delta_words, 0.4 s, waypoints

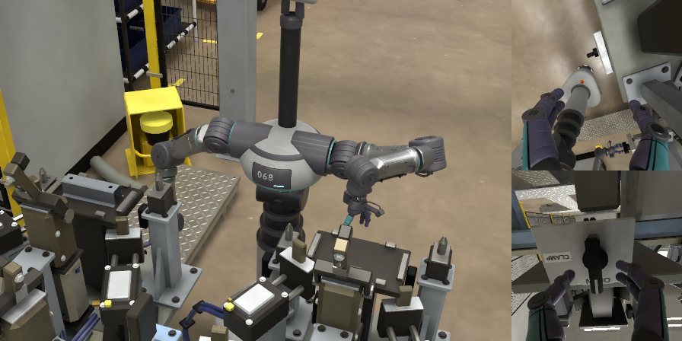R -317 1329 1448, -33 0 -94, 94 0 -33, 44, tips 0 -29 96, 8 25 96, -8 25 97. L 247 1023 1216, 0 100 0, -70 0 -71, 70, tips 0 41 96, 8 -40 97, -8 -40 97. Camera 1931, 0 57 82, 100 -1 0

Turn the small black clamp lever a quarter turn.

R left 5 near 13 tipaway 0 close 2t500503500i500500500m500500500 L right 0 open 1t500500500i500500500m500500500
